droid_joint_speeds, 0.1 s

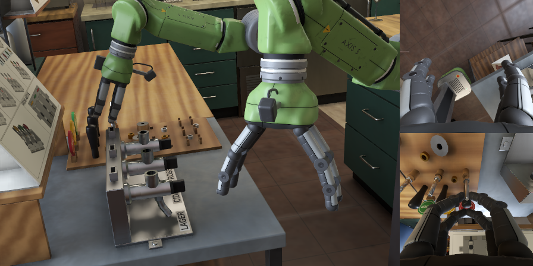R joints 1 18 25 69 147 106 55, 669 -202 116, 39 0 -92, -1 100 0, 3, tips 18 -8 147, 18 11 147, -18 5 145, -18 -5 145. L joints 21 -25 65 85 109 152 -121, 422 360 168, 11 16 -98, 84 -54 0, 126, tips 18 74 147, 18 -74 147, -18 -74 147, -18 74 147. Torso joints 808. Base. Camera 607 924 501, -13 -92 -38, -98 17 -7

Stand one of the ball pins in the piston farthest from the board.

[-0.08, 0.01, 0.39, 0.10, -0.40, 0.71, -0.30, 1.00, 0.000, -0.015, 0.010, 0.000, 0.020, 0.010, 0.000, 0.021, 0.010, 0.000, -0.021, 0.010, 0.00, 0.00, 0.00, 0.00, 0.00, 0.00, 0.00, 0.00, 0.000, 0.000, 0.000, 0.000, 0.000, 0.000, 0.000, 0.000, 0.000, 0.000, 0.000, 0.000, 0.000, 0.000, 0.000, 0.00]
